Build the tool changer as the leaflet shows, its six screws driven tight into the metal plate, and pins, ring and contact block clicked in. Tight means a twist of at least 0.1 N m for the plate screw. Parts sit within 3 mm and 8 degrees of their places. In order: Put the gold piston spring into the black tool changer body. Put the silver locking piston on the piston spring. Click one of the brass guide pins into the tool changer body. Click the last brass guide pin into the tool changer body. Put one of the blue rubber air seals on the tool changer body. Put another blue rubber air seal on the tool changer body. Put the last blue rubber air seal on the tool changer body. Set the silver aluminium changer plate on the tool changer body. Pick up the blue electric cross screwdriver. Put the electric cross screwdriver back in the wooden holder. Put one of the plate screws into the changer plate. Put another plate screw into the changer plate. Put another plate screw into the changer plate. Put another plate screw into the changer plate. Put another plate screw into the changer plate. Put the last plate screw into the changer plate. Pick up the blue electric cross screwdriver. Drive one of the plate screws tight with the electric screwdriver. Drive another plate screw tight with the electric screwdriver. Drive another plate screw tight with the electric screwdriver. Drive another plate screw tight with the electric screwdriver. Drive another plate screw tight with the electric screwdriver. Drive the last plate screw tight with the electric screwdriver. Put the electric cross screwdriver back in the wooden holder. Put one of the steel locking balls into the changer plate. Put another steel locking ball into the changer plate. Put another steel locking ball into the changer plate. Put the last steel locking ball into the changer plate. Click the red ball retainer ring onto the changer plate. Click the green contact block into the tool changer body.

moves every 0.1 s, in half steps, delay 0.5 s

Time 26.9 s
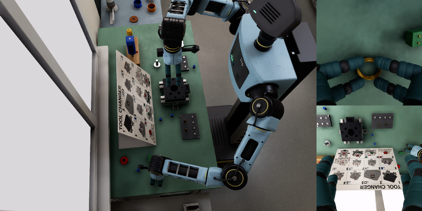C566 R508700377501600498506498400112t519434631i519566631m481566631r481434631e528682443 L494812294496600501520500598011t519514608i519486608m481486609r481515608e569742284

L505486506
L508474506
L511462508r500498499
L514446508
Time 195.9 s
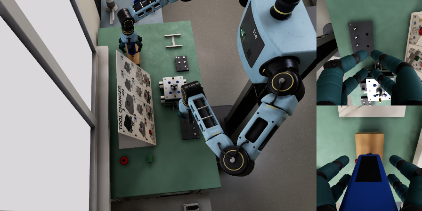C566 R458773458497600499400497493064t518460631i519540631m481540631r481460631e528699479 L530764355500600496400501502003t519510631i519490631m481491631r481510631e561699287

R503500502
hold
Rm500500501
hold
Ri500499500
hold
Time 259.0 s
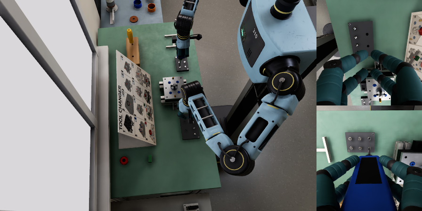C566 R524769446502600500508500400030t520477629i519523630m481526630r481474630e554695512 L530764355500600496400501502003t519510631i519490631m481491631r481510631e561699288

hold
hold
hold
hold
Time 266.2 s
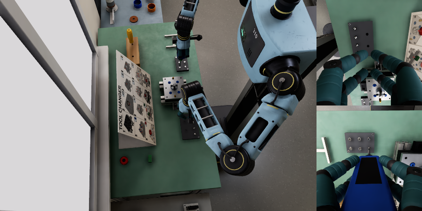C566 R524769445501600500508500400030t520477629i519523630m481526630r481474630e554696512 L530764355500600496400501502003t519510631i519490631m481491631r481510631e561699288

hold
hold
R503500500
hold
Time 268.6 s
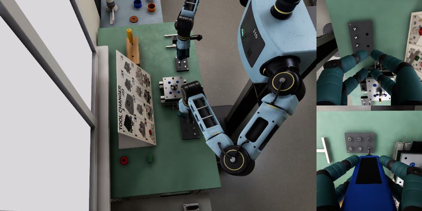C566 R524769445501600500508500400030t520477629i519523630m481526630r481474630e554696512 L530764355500600496400501502003t519510631i519490631m481491631r481510631e561699288

hold
hold
hold
hold
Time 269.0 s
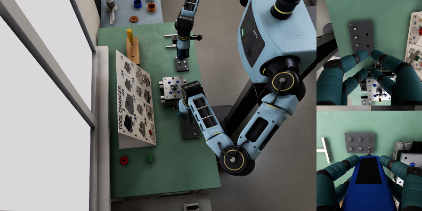C566 R524769445501600500508500400030t520477629i519523630m481526630r481474630e554696512 L530764355500600496400501502003t519510631i519490631m481491631r481510631e561699288

hold
hold
hold
hold
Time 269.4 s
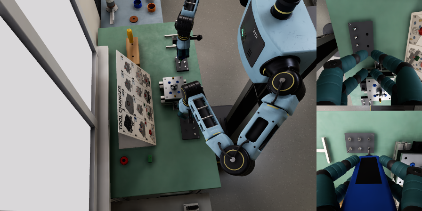C566 R524769445501600500508500400030t520477629i519523630m481526630r481474630e554696512 L530764355500600496400501502003t519510631i519490631m481491631r481510631e561699288

hold
Rt499523491r500538481
hold
hold
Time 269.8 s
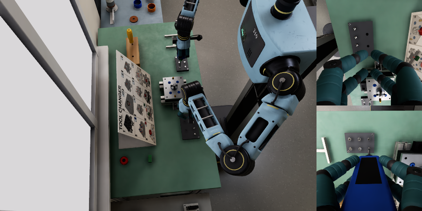C566 R524769445501600500508500400030t520477629i519523630m481526630r481474630e554696512 L530764355500600496400501502003t519510631i519490631m481491631r481510631e561699288

hold
hold
hold
hold
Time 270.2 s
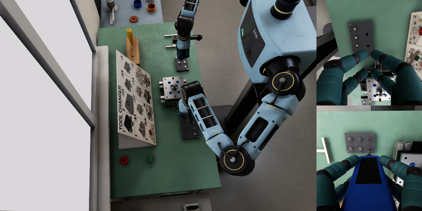C566 R524769445501600500508500400030t520477629i519523630m481526630r481474630e554696512 L530764355500600496400501502003t519510631i519490631m481491631r481510631e561699288

hold
hold
hold
hold
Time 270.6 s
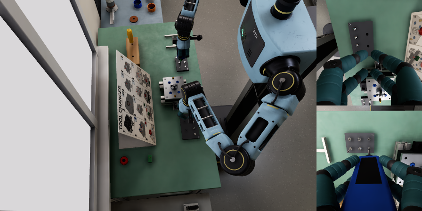C566 R524769445501600500508500400030t520477629i519523630m481526630r481474630e554696512 L530764355500600496400501502003t519510631i519490631m481491631r481510631e561699288

hold
hold
hold
hold
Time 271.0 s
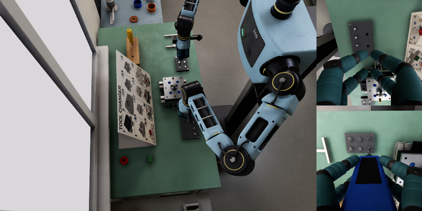C566 R524769445501600500508500400030t520477629i519523630m481526630r481474630e554696512 L530764355500600496400501502003t519510631i519490631m481491631r481510631e561699288

hold
hold
hold
hold
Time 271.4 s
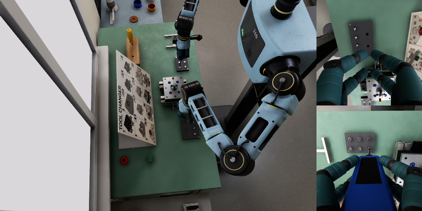C566 R524769445501600500508500400030t520477629i519523630m481526630r481474630e554696512 L530764355500600496400501502003t519510631i519490631m481491631r481510631e561699288

hold
hold
hold
hold
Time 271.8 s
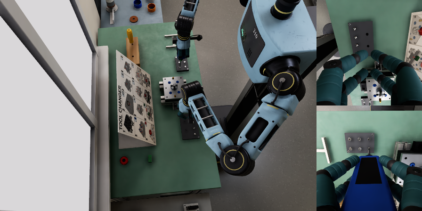C566 R524769445501600500508500400030t520477629i519523630m481526630r481474630e554696512 L530764355500600496400501502003t519510631i519490631m481491631r481510631e561699288

hold
hold
hold
hold
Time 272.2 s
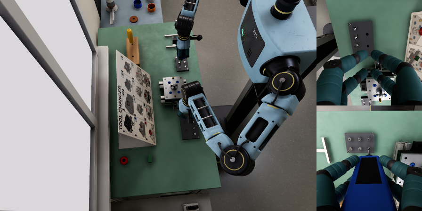C566 R524769445501600500508500400030t520477629i519523630m481526630r481474630e554696512 L530764355500600496400501502003t519510631i519490631m481491631r481510631e561699288

hold
hold
R501496498
R503494500
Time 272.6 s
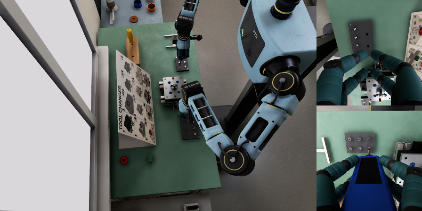C566 R524769445501600500508500400030t520477629i519523630m481526630r481474630e554696512 L530764355500600496400501502003t519510631i519490631m481491631r481510631e561699288

hold
R502492501
R503492500
R503492500
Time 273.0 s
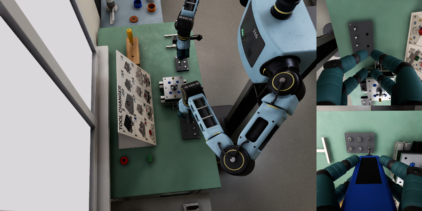C566 R524769445501600500508500400030t520477629i519523630m481526630r481474630e554696512 L530764355500600496400501502003t519510631i519490631m481491631r481510631e561699288

R503492500
hold
hold
R501494498
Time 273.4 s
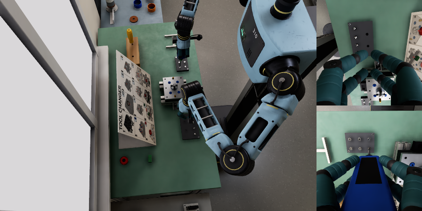C566 R524769445501600500508500400030t520477629i519523630m481526630r481474630e554696512 L530764355500600496400501502003t519510631i519490631m481491631r481510631e561699287

hold
hold
hold
R502490501
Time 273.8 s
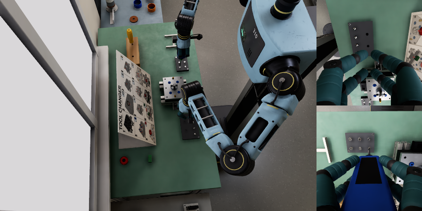C566 R524768445501600500508500400030t520477629i519523630m481526630r481474630e554695512 L530764355500600496400501502003t519510631i519490631m481491631r481510631e561699287

R502478501
R496458502500502500500
R489444502500506500500
R478444503500518500500
R465452504500532500500
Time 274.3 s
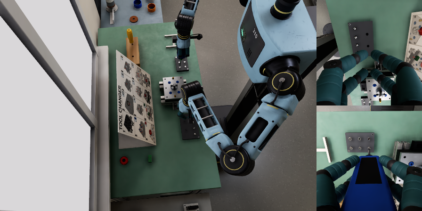C566 R524768445501600500508500400030t520477629i519523630m481526630r481474630e554695512 L530764355500600496400501502003t519510631i519490631m481491631r481510631e561699287

R457464508500540500500
R451472506500544500500
R448478509500544500500
R449482512500544500500
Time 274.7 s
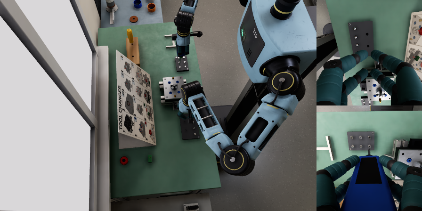C566 R523761446501600500506499400029t520478629i519523630m481526630r481474630e554692513 L530764355500600496400501502003t519510631i519490631m481491631r481510631e561699287

R452482514500546503500
R452482514500546503500
R449482512500544503500
R444482511500544500500
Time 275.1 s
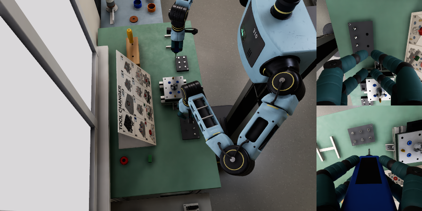C566 R514754448502600499479500402029t520478629i519523630m481526630r481474630e552692512 L530764355500600496400501502003t519510631i519490631m481491631r481510631e561699288

R444482508500544500500
R445482506502544501500
R448480509500544503500
R450482510500544503500
